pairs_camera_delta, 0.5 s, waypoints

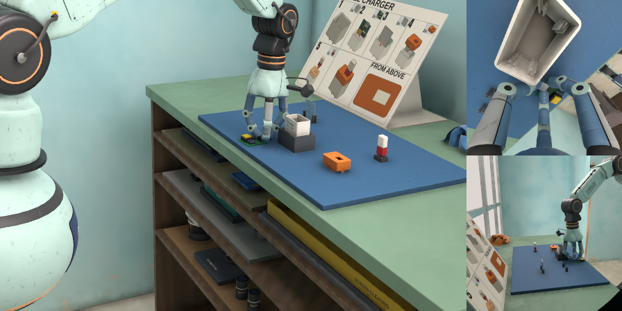R 68 -47 1559, -7 94 33, -85 11 -51, 13, tips 0 -14 146, 14 7 146, -13 7 146. Base. Camera 545, 2 -93 -36

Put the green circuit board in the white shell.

position x=+1 y=-3 z=-1 grip=-13 thumb thumb_x=+0 thumb_y=+6 thumb_z=-3 index index_x=-9 index_y=-3 index_z=-4 middle middle_x=+9 middle_y=-4 middle_z=-4
